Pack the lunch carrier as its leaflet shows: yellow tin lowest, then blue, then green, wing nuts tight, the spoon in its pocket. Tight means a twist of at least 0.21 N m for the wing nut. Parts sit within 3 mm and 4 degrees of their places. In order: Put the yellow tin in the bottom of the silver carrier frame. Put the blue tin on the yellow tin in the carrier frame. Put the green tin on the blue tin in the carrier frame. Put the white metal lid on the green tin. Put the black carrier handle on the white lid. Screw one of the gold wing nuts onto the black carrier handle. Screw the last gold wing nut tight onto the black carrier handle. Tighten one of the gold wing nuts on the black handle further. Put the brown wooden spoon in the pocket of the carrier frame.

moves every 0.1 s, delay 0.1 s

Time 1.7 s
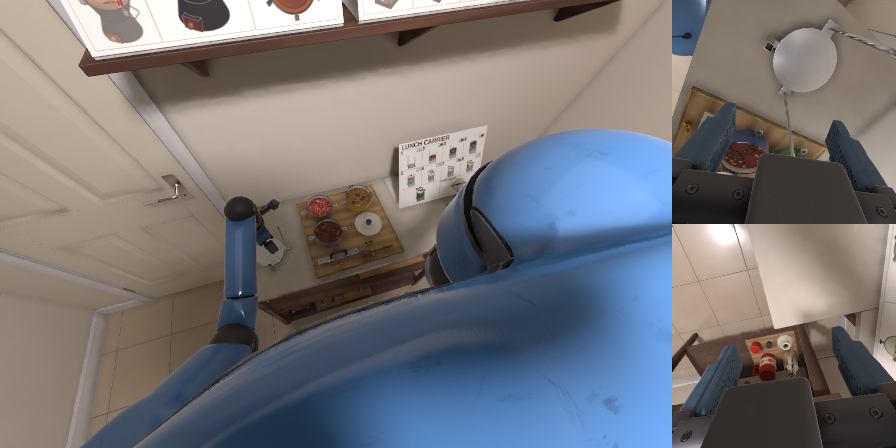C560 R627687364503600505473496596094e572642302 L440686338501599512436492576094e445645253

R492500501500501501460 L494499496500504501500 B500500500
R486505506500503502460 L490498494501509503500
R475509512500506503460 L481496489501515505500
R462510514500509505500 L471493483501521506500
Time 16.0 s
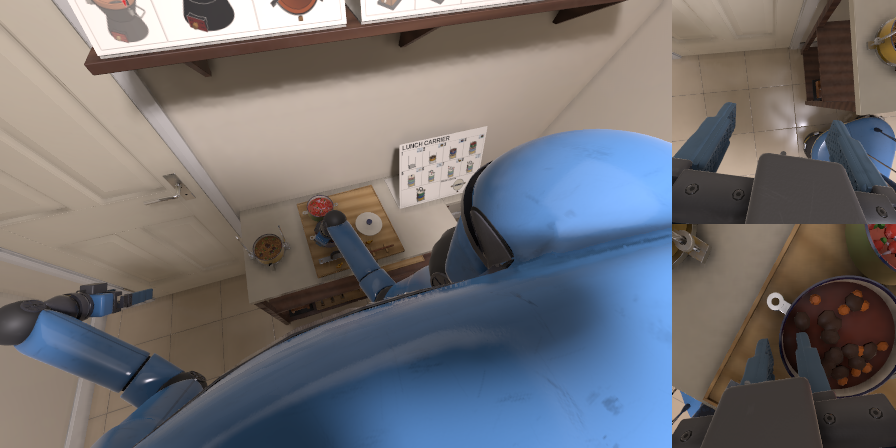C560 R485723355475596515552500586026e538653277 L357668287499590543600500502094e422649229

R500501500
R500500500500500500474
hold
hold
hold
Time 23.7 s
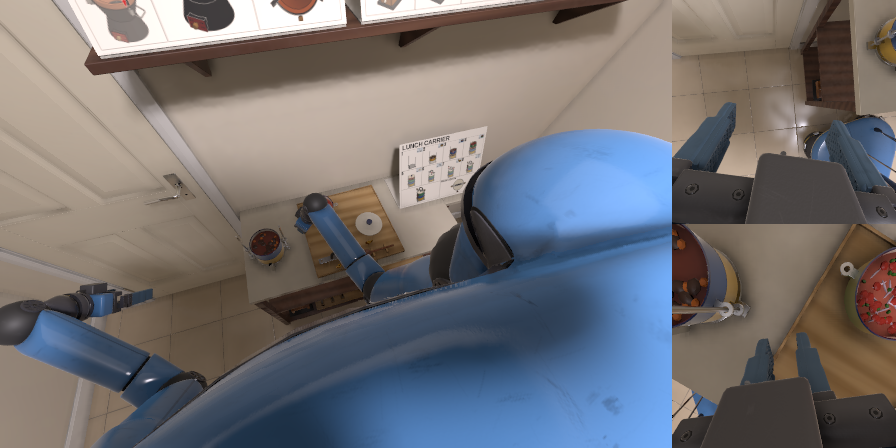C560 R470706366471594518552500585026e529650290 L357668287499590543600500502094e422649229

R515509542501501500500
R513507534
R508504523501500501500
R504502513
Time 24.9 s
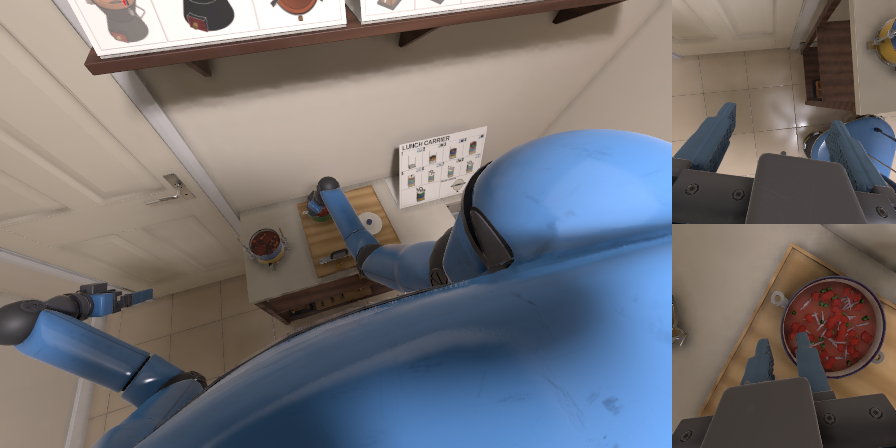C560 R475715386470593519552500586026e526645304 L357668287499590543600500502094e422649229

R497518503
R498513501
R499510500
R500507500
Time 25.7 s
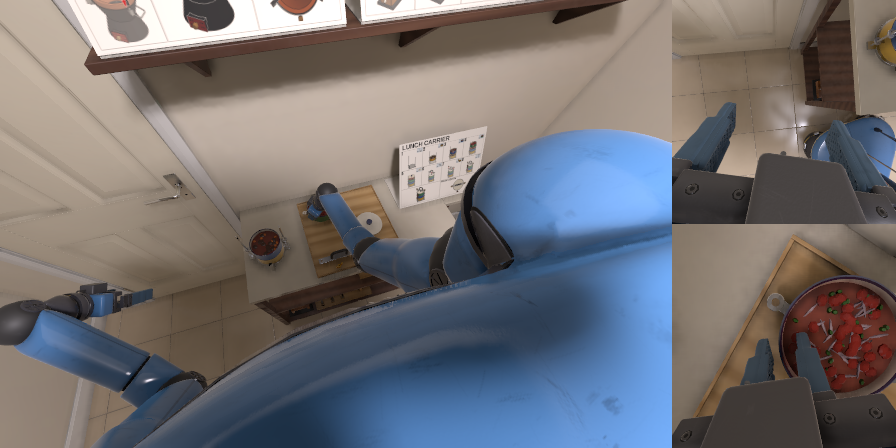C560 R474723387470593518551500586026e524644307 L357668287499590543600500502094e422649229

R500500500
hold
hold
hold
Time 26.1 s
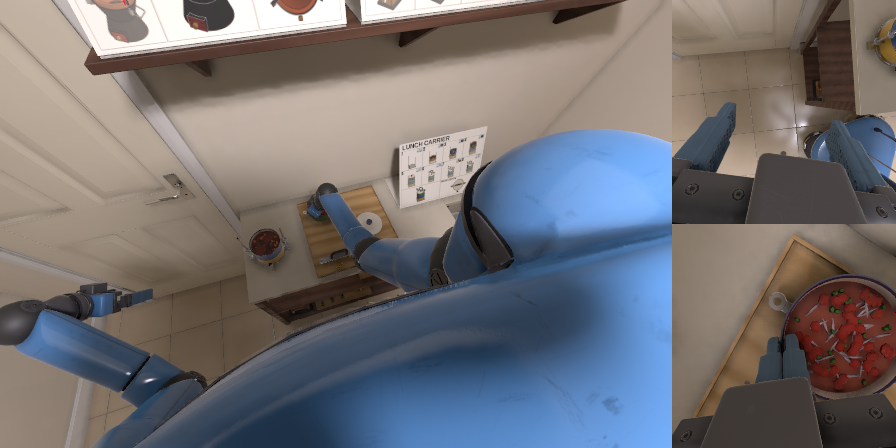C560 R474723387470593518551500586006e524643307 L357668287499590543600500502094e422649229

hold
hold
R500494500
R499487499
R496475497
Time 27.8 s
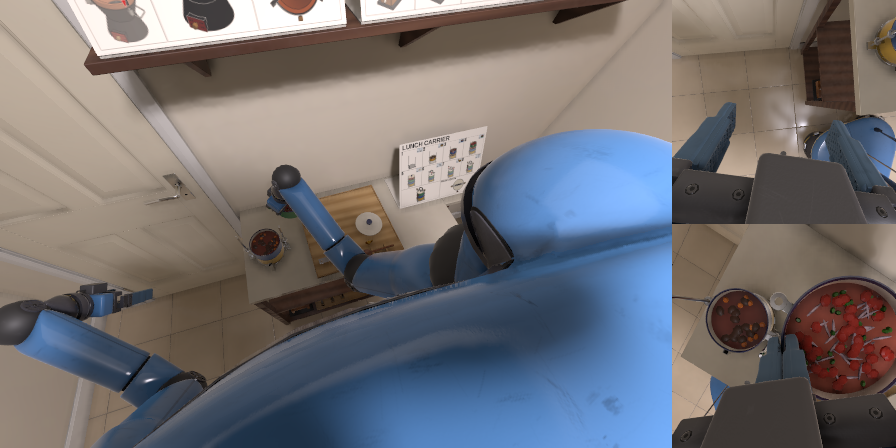C560 R446673359470594518552500586006e516646295 L357668287499590543600500502094e422649229

R463492465
R463499464
R464501465
R469503470
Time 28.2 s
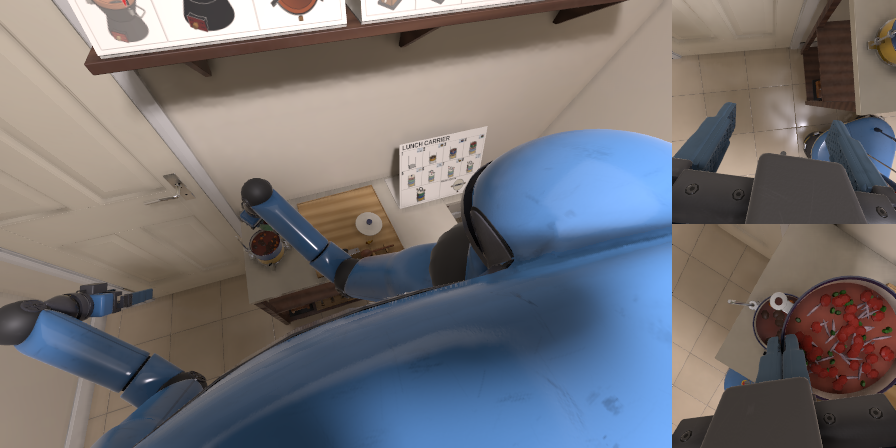C560 R428673342470594518552500586006e510645291 L357668287499590543600500502094e422649229

R476503476
R484502484
R492501491
R497500496
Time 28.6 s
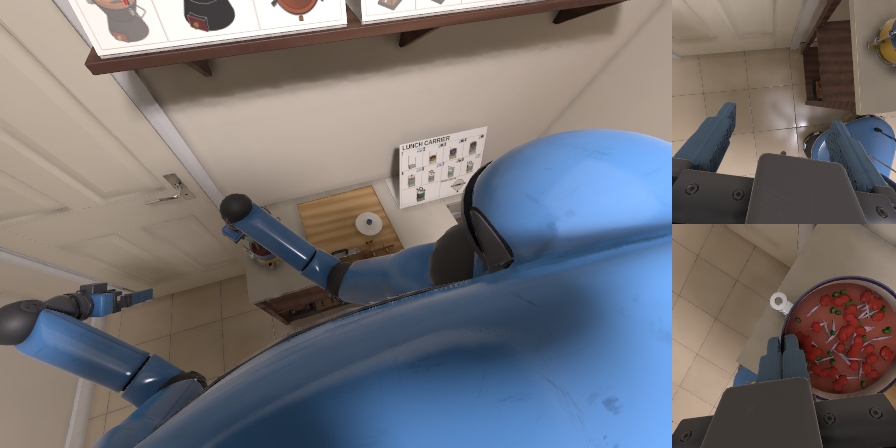C560 R422674336470594518552500586005e507644289 L357668287499590543600500502094e422649229

hold
hold
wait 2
R501498500501500499500
R501497500
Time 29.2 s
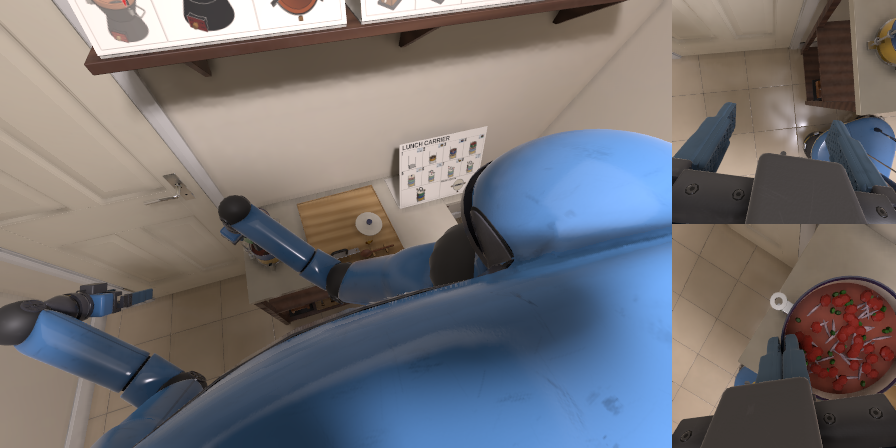C560 R422674336470594518552500586005e506644289 L357668287499590543600500502094e422649229

hold
hold
hold
R500504499
R500510498501499500500
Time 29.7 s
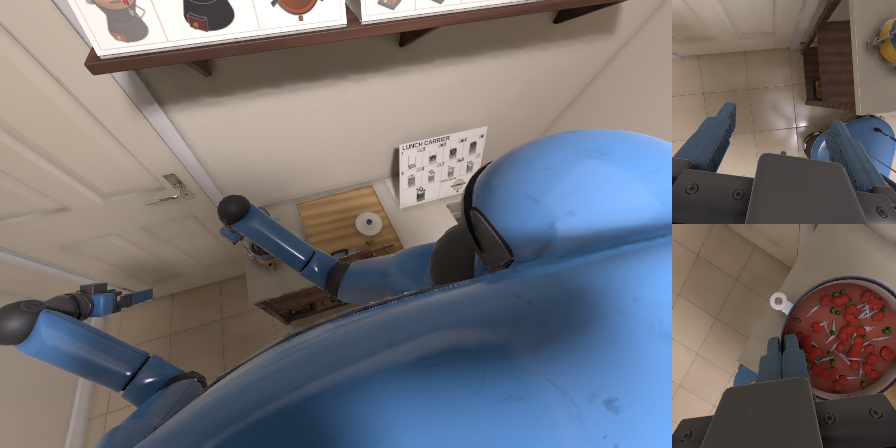C560 R422674336470594518552500586005e506644289 L357668287499590543600500502094e422649229

R501512498
R501512498501499500500
R501512498
R501510499
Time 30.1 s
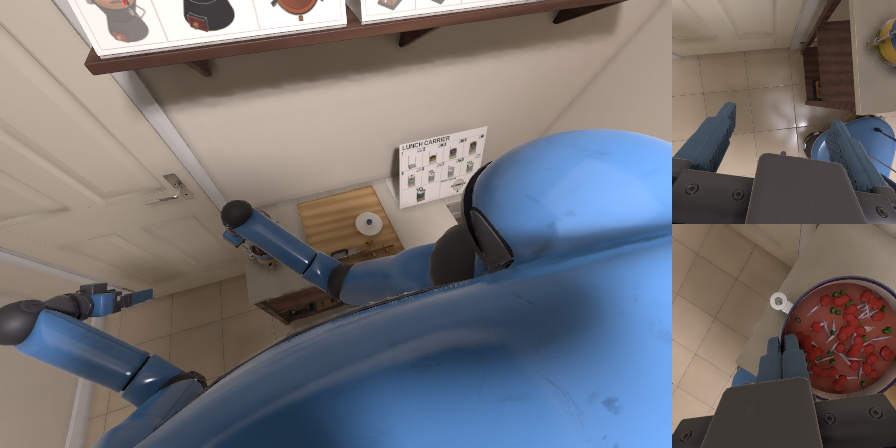C560 R422680335469593518550500587006e508645287 L357668287499590543600500502094e422649229

R501509500
R501510500
R500516500
R501522500
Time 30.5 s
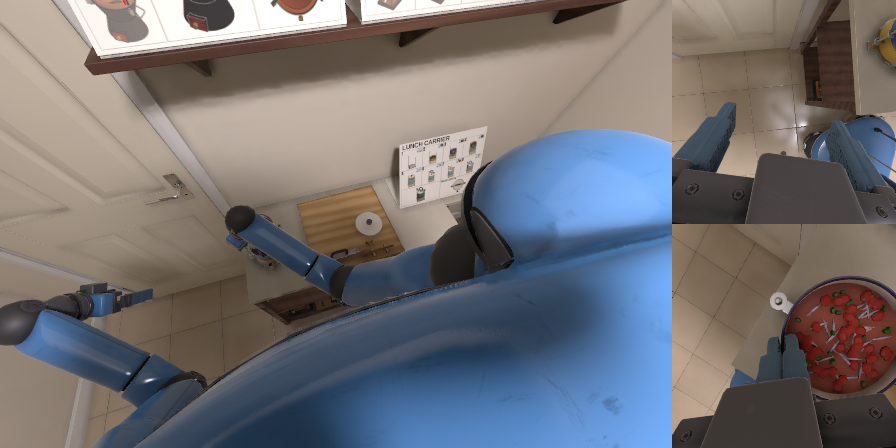C560 R422685335469593518550500587006e509645287 L357668287499590543600500502094e422649229

R501526499
R501525499
R501519500
R501512500
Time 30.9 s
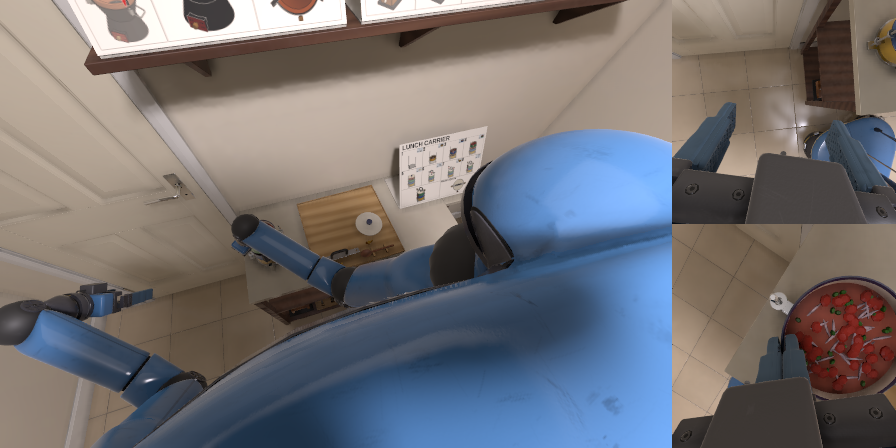C560 R422697335469593518550500587006e510646286 L357668287499590543600500502094e422649229

R501508500
R501506500500500500515
R501503500
R500500500
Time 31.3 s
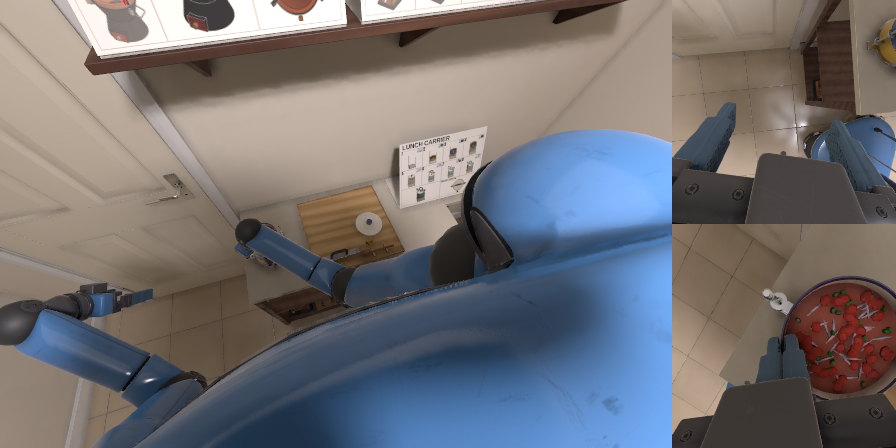C560 R422701335469593518550500587006e510646287 L357668287499590543600500502094e422649229

hold
hold
hold
hold
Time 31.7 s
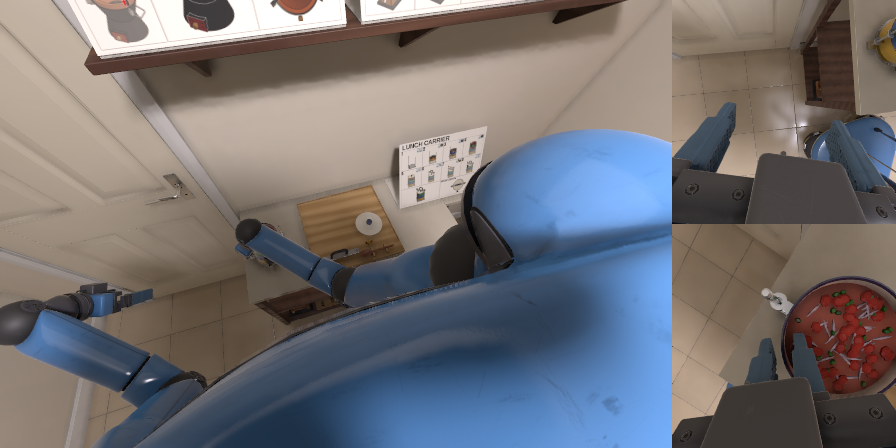C560 R422701335469593518550500587021e510646287 L357668287499590543600500502094e422649229

hold
R501493499
R503486498500500500529
R515482492500502500500
R528482489500505500500
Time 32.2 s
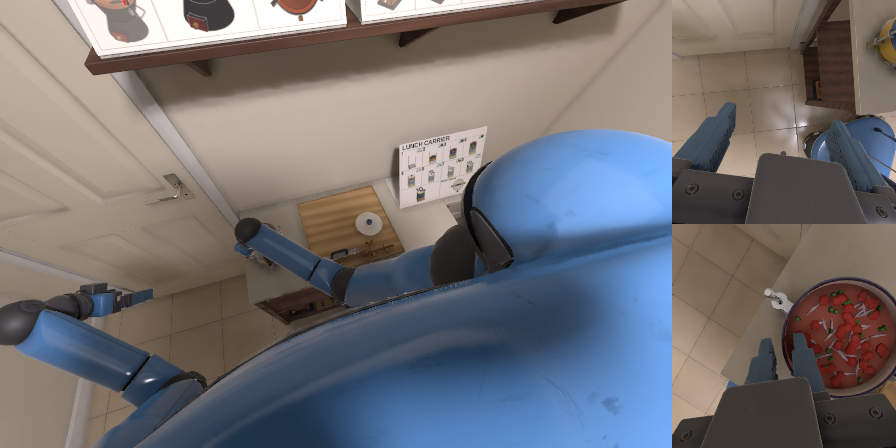C560 R423697335469593518551500586021e513647285 L357668287499590543600500502094e422649229

R541489499499508500500
R550496512499510500500
R554500518500510499500
R554501520500509499500
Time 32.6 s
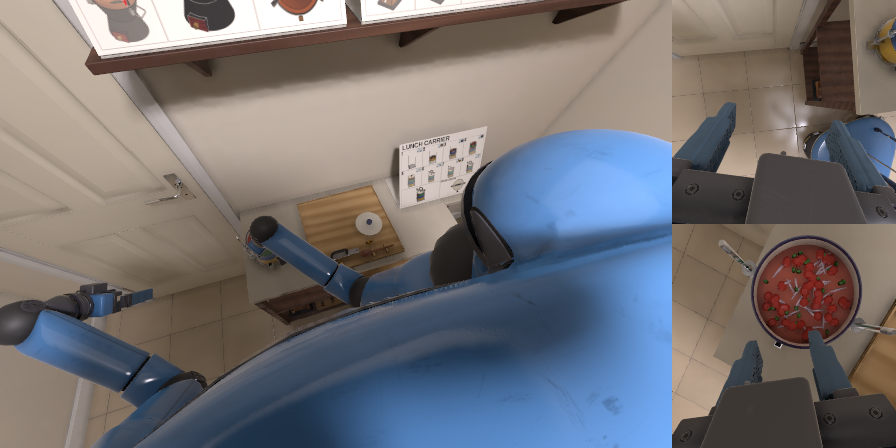C560 R442692336472593521561500579050e526651280 L357668287499590543600500502094e422649229

R553501520499509499500
R553502520500509499500
R553503521500509499500
R554505521500509500500
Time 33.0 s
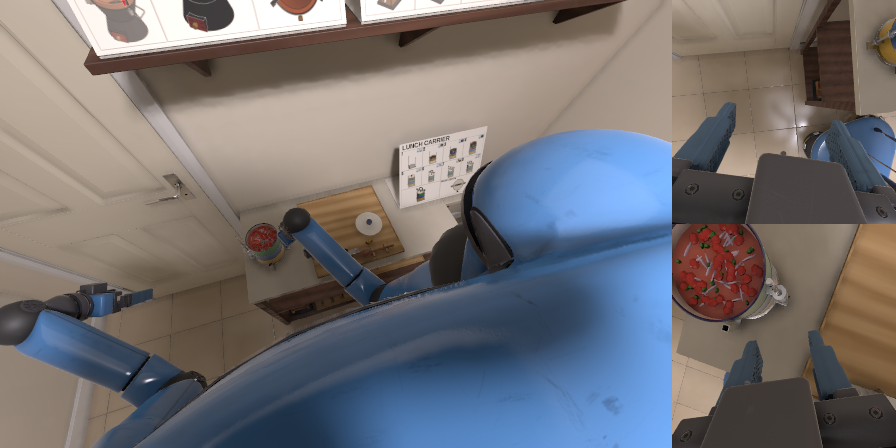C560 R465693345475594524571500571050e536653275 L357668287499590543600500502094e422649229

R553508521500509500500
R552510522500510499500
R551512523500510499500
R551514523500510499500
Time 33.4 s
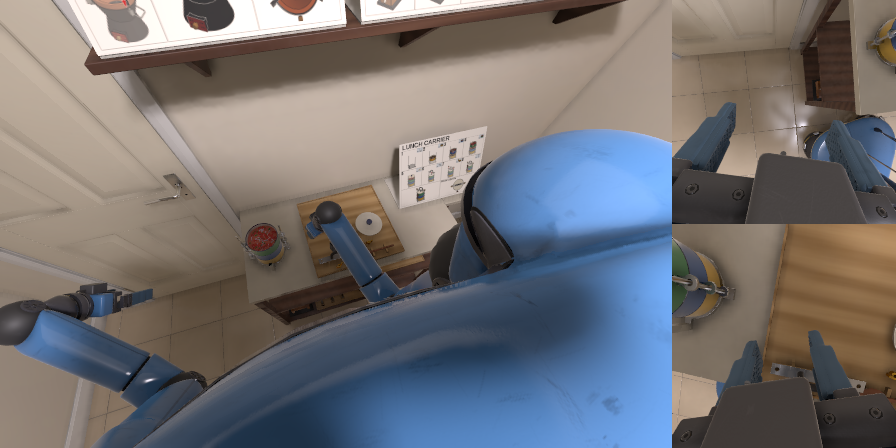C560 R487696354479594527580501560050e541653271 L357668287499590543600500502094e422649229

R550516523500510499500
R549518523500509499500
R549519523500509499500
R549520523500510499500
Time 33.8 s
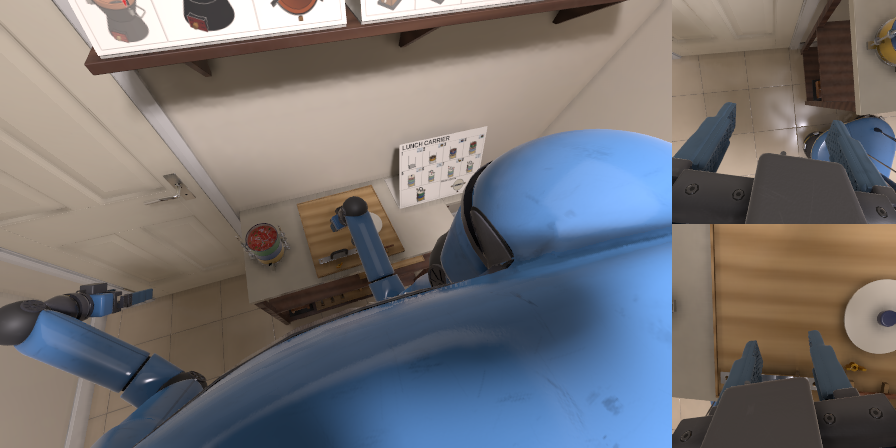C560 R509704364483594529587501549050e541653271 L357668287499590543600500502094e422649229

R548520524500510499500
R547520523500509499500
R543518520500508499500
R536514517500507499500
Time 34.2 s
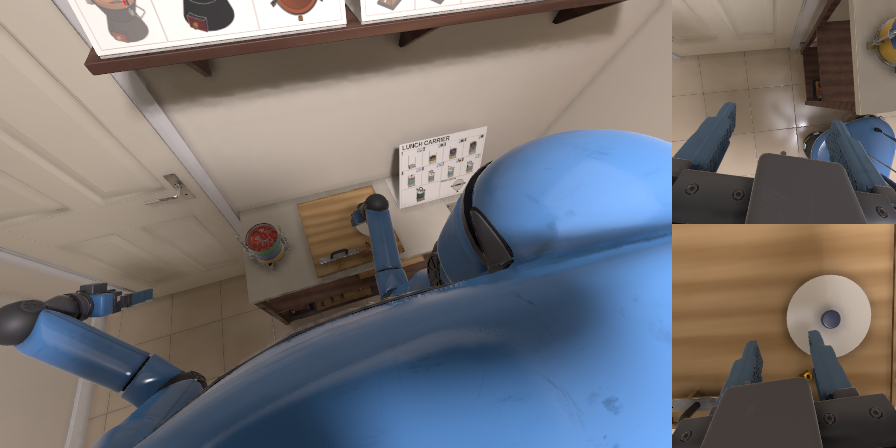C560 R529712374487594530593501536050e541653277 L357668287499590543600500502094e422649229

R524509512500505499500
R514505507
R506502503
R502501501500501499500
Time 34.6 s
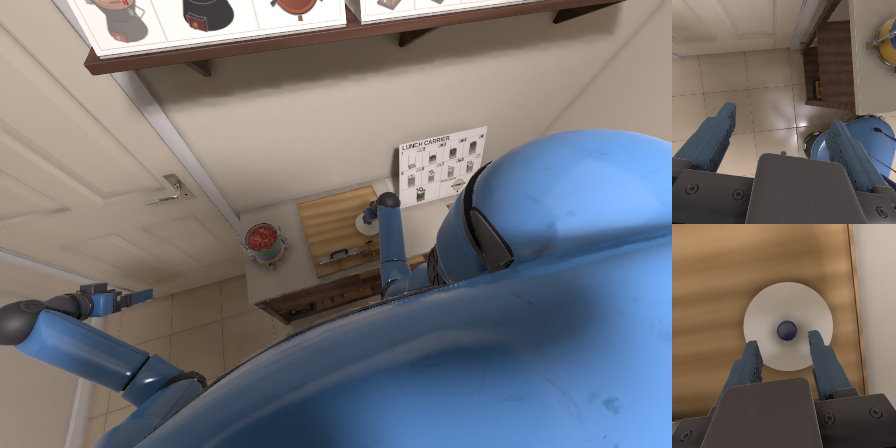C560 R539716379490595531595500531050e542653281 L357668287499590543600500502094e422649229

hold
hold
R499505501
R499511503
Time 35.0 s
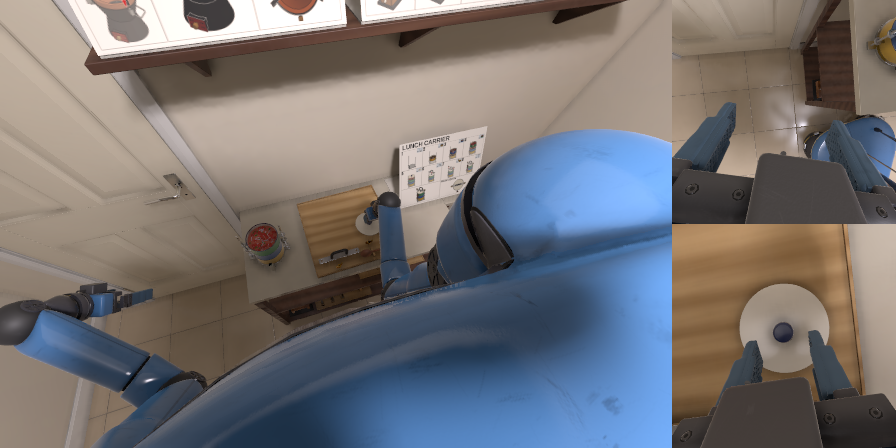C560 R539716379491595531595499530050e542653282 L357668287499590543600500502094e422649229

R499517505501500501500
R498520506
R499517505
R499513502
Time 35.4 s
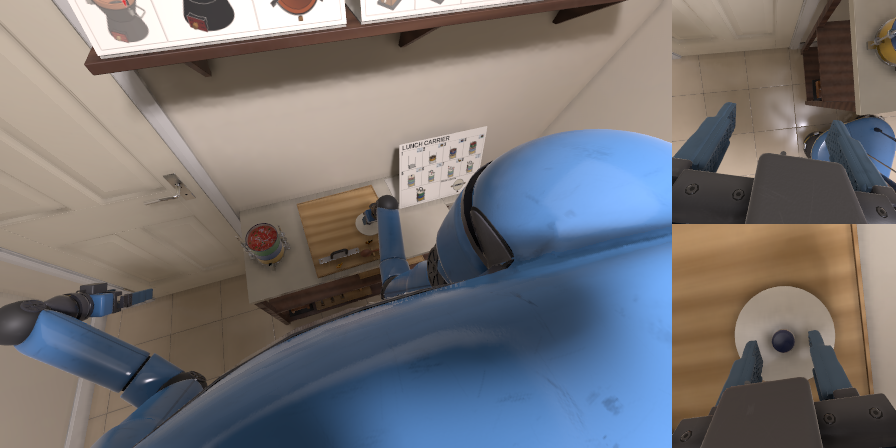C560 R538724381490594531595500530050e542652285 L357668287499590543600500502094e422649229

R500510500
R500507500
hold
hold
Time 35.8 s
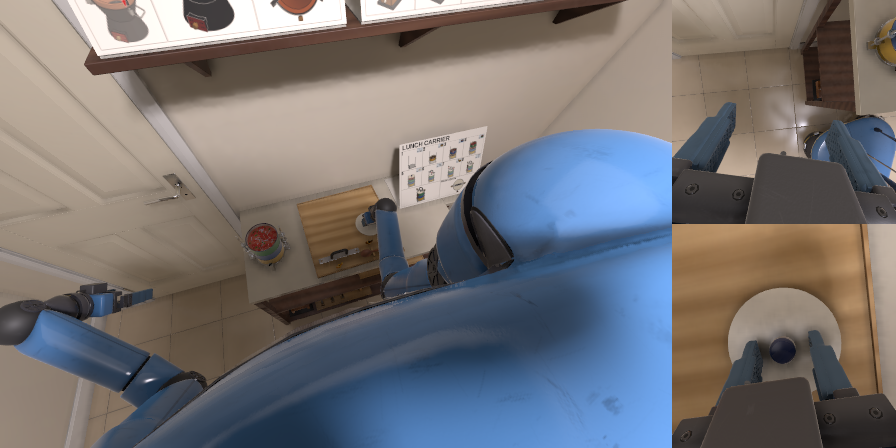C560 R538728381490594531595500530050e542652286 L357668287499590543600500502094e422649229

R500500500500500500460
R500500500500500500460
R500500501500500500460
hold
hold
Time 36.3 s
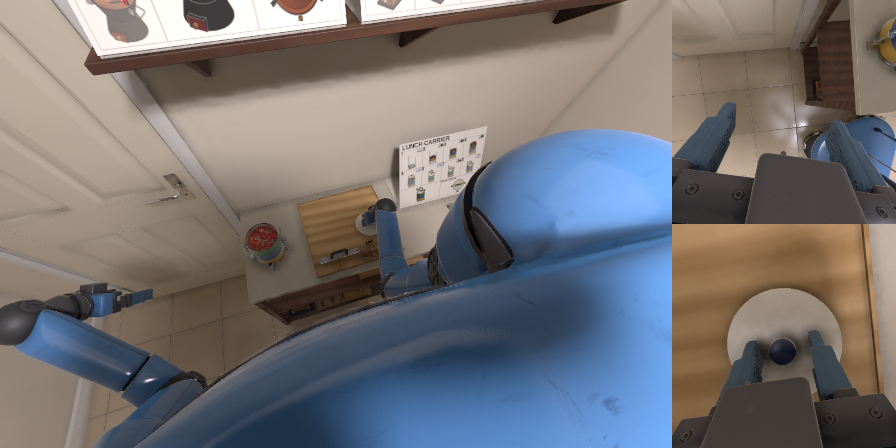C560 R538729382490594531595500530037e542652286 L357668287499590543600500502094e422649229

R500500499500500500463
hold
hold
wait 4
R500493500
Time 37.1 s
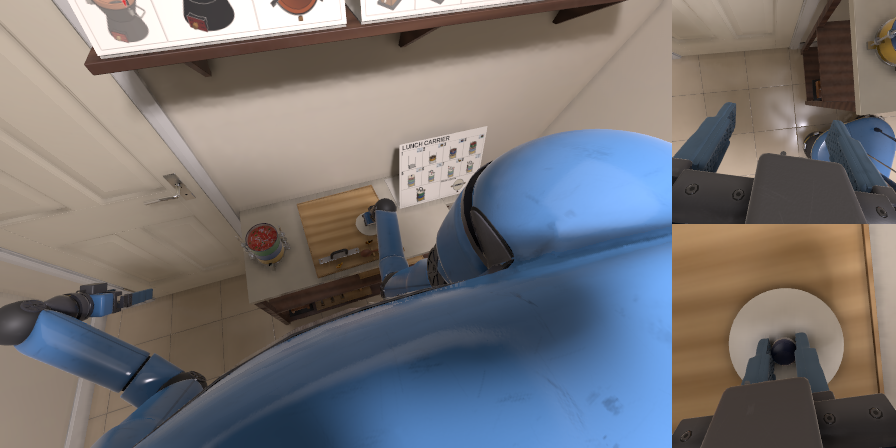C560 R538729382490594531595500530025e542652286 L357668287499590543600500502094e422649229

R498485499
R491475498500498500500
R482468495500497500500
R471465491500495500500
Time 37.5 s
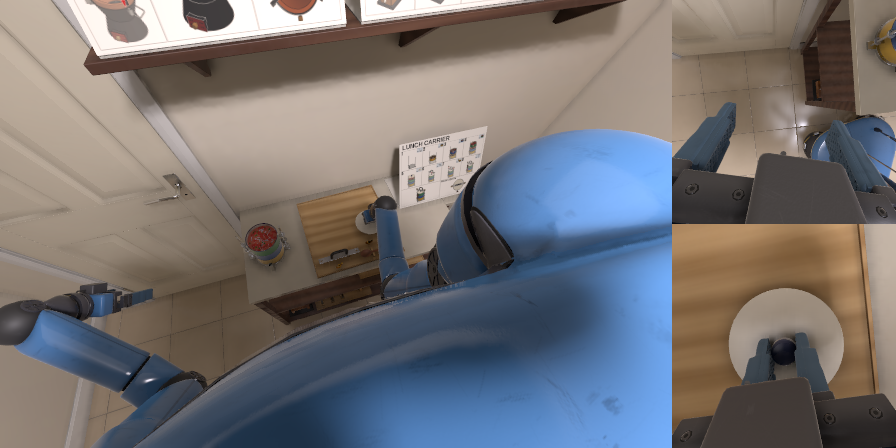C560 R535721381489594531595500532025e541652283 L357668287499590543600500502094e422649229

R462465488500494500500
R458466487500494500500
R458466487500493500500
R458466488499493501500
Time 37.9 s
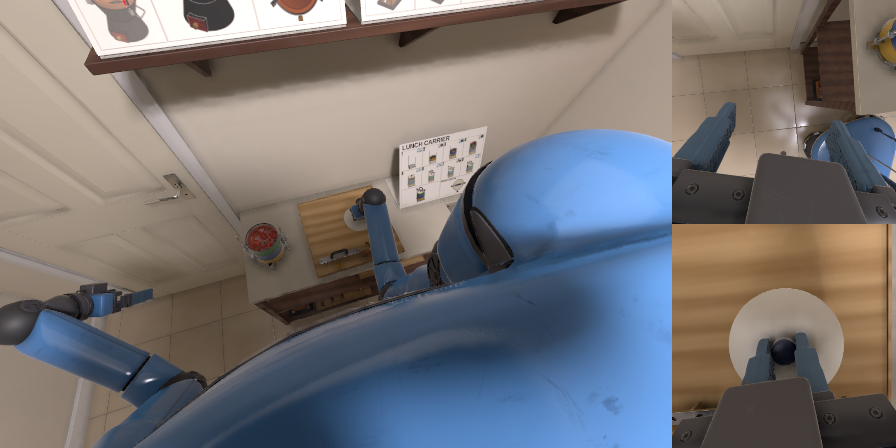C560 R519705376488594531592499540025e540653279 L357668287499590543600500502094e422649229

R457466488499493501500
R456467487500493500500
R455469487500493500500
R453471487500493501500
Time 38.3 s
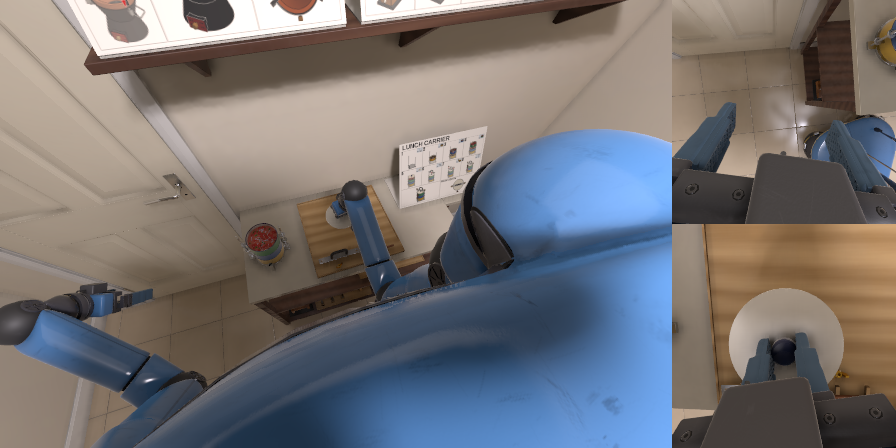C560 R500691370485595529587499549025e537653281 L357668287499590543600500502094e422649229

R452474486500492501500
R450479485499492500500
R449483485499493500500
R448486485500494501500
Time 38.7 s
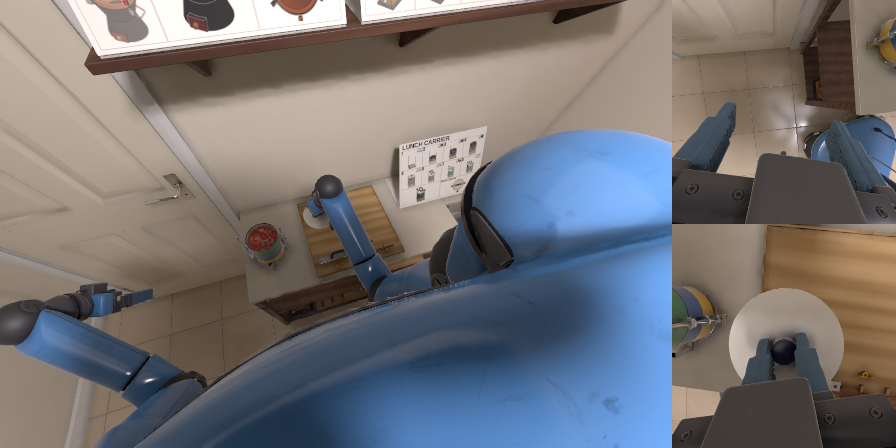C560 R479681363482595527581499558025e530651286 L357668287499590543600500502094e422649229

R447489484500494501500
R447494484500493500500
R447497484500493500500
R447498483500493501500
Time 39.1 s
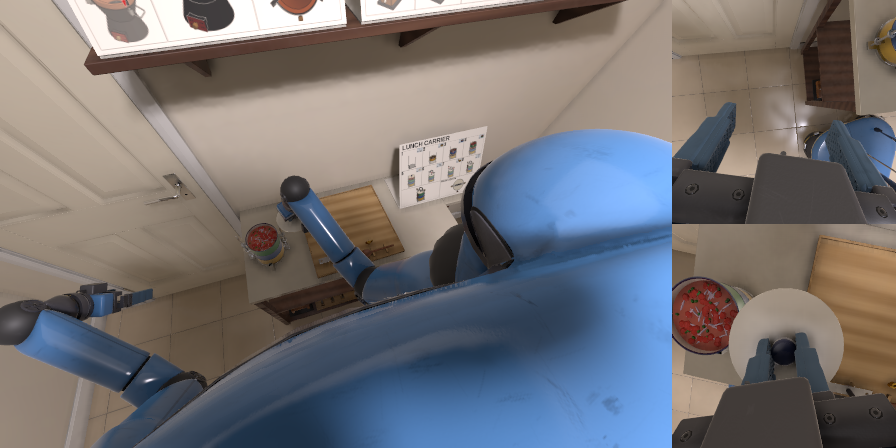C560 R456677356479595525575499566025e520649290 L357668287499590543600500502094e422649229

R448499484500493501500
R454502486500494501500
R463504488500495500500
R476505492500497500500
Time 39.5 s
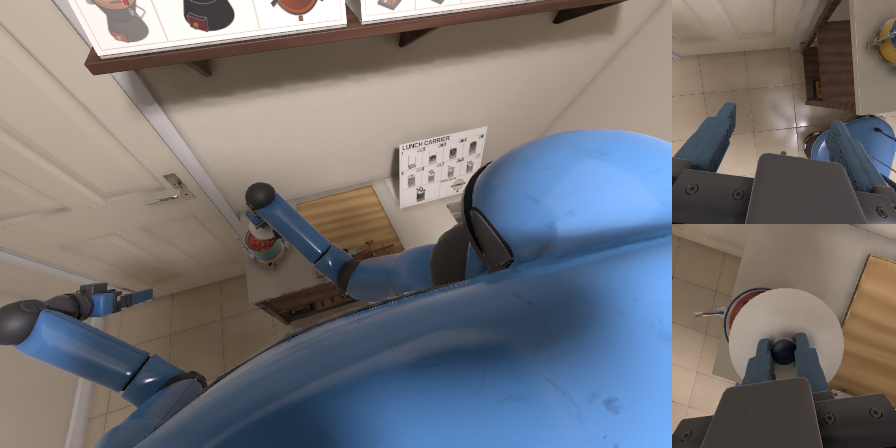C560 R435678350477595523569499572025e510645292 L357668287499590543600500502094e422649229

R487504496
R495502499500499501500
hold
hold
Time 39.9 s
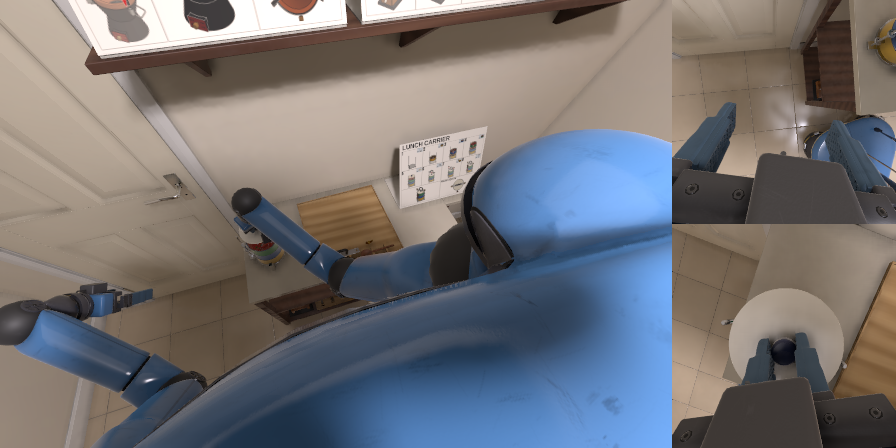C560 R429679348476595522567500574025e508644292 L357668287499590543600500502094e422649229

hold
R501505500
R501511499
R501518499499500501500
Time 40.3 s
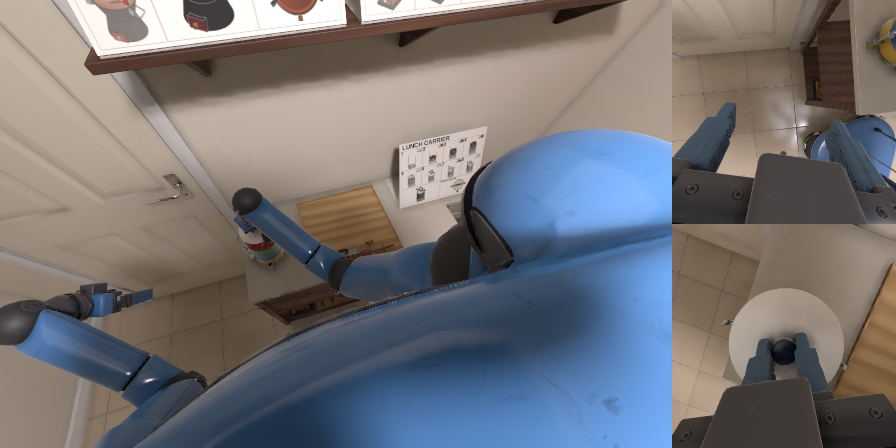C560 R430681348476595522567500574025e509644292 L357668287499590543600500502094e422649229

R501523499
R501522499
R501518499
R500514500
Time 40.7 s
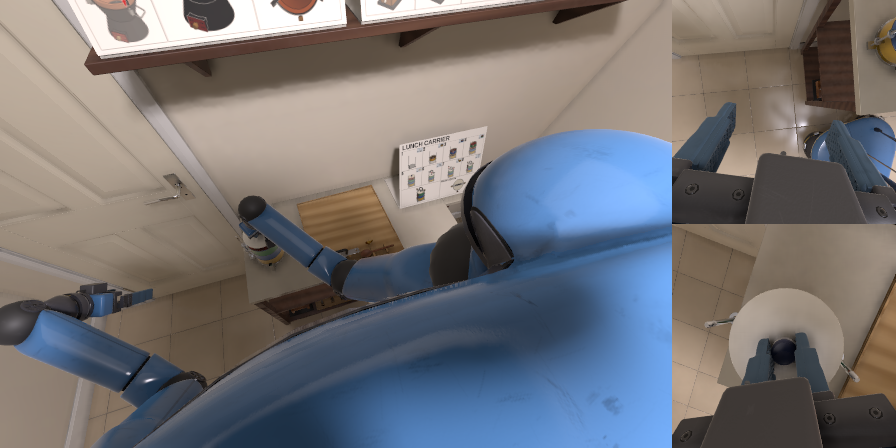C560 R430690348475595521567501574025e510645291 L357668287499590543600500502094e422649229

R500510500
R500507500
R500505500500500500515
R501503500
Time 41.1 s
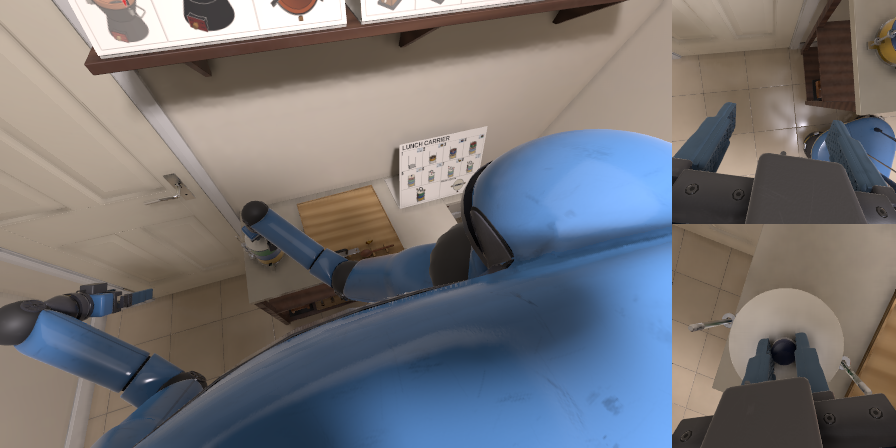C560 R430695348475595521567501574025e510645291 L357668287499590543600500502094e422649229

hold
hold
hold
R500500500
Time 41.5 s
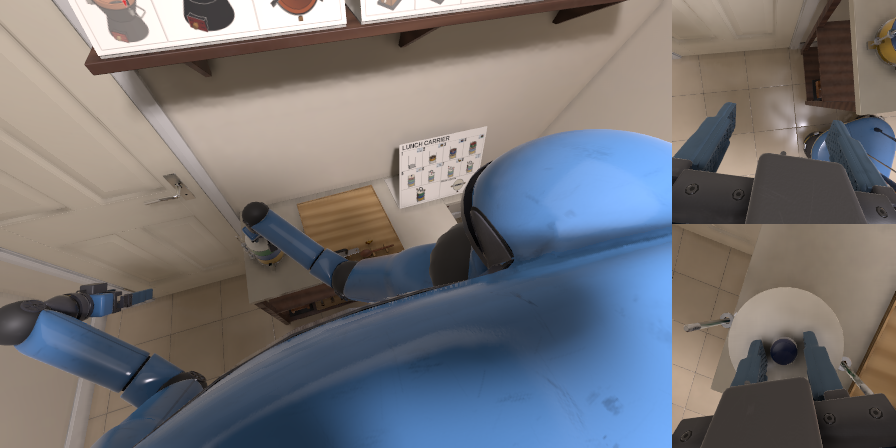C560 R430696348475595521567501574040e510645291 L357668287499590543600500502094e422649229

hold
hold
R500493499
R501486497500501500540
R503478491500502500540
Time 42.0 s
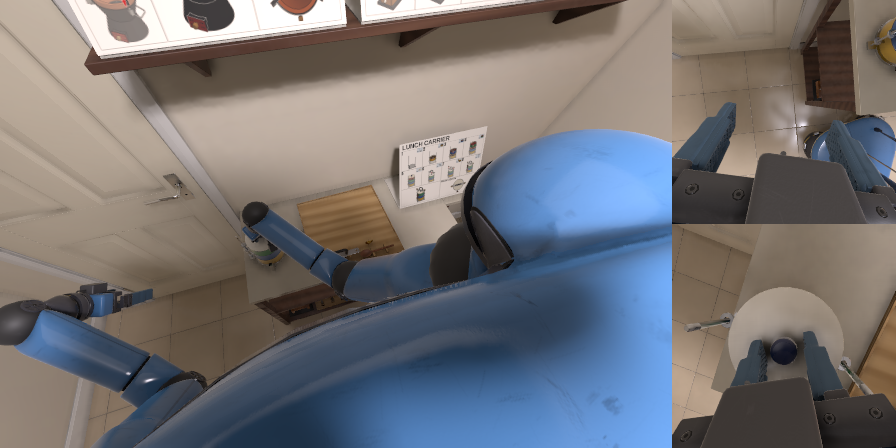C560 R430694348475595521567501574040e511645290 L357668287499590543600500502094e422649229

R508473484500504500540
R523479481500506500540
R539488483500508499540
R549496489499510499536
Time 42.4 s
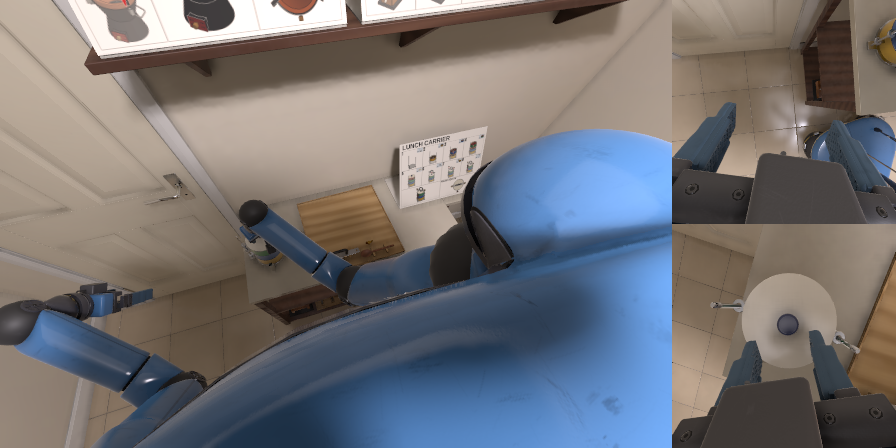C560 R437684341477594523572501569065e518649285 L357668287499590543600500502094e423649229

R553501493499510499500
R554506495499509499500
R554510496499509499500
R552515497499510499500
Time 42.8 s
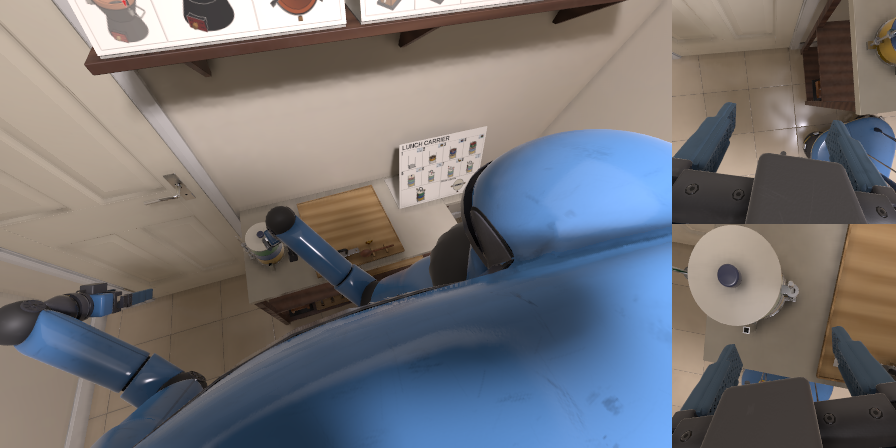C560 R459685338481595525581501558094e534653276 L357668287499590543600500502094e422649229

R551519498500510499500
R549522500500510499500
R548525501500510499500
R547528501500510499500
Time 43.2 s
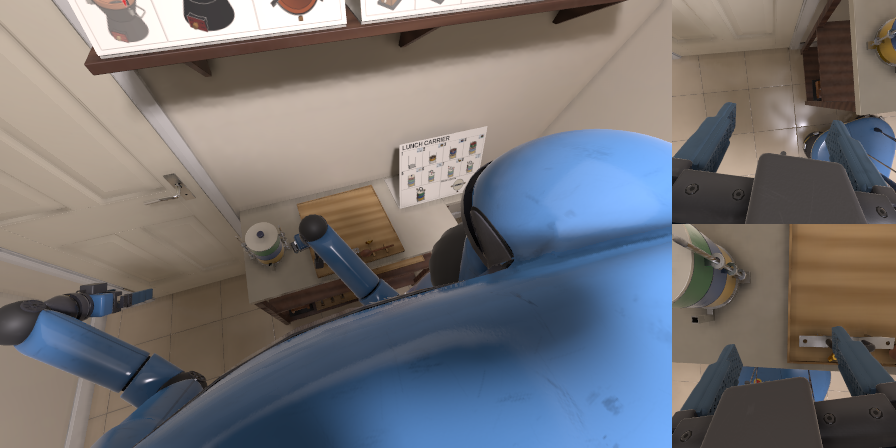C560 R484695338486595527590501543094e546653265 L357668287499590543600500502094e422649229

R544528501500509499500
R538524501500507499500
R531520501500506499500
R521513501500505499500
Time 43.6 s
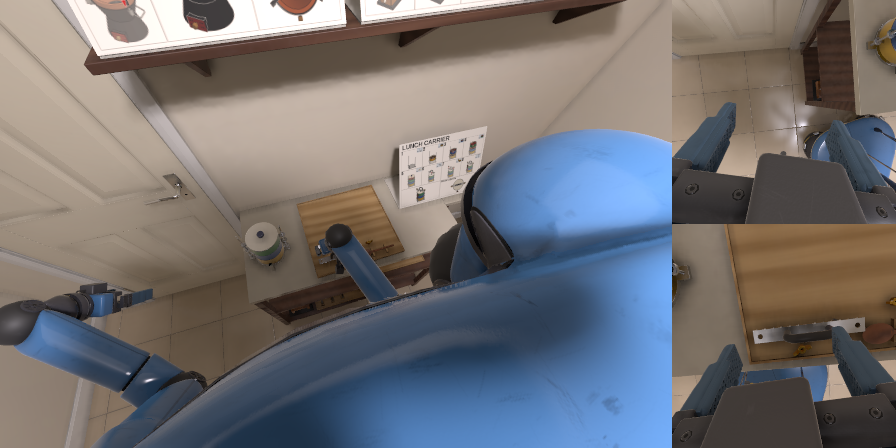C560 R500705338490596528594500534094e551652255 L357668287499590543600500502094e422649229

R512507500
R505503500500501500500
hold
hold
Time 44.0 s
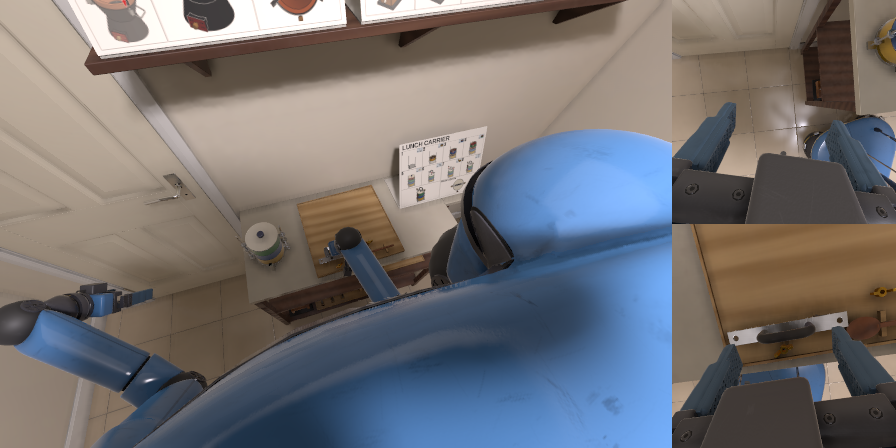C560 R504708338491596528595500530094e551652254 L357668287499590543600500502094e422649229

hold
R500505502
R500511504
R500517505
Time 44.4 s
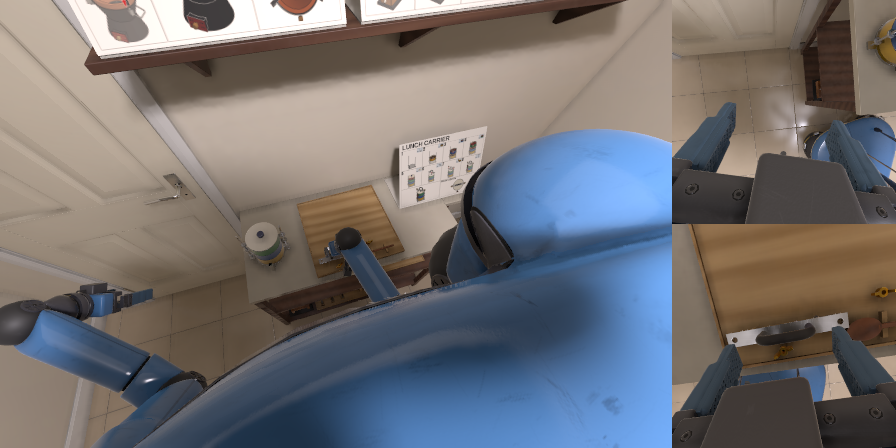C560 R504711339491596528595500530094e551652255 L357668287499590543600500502094e422649229

R500520504
R500517503
R501513502
R501511501
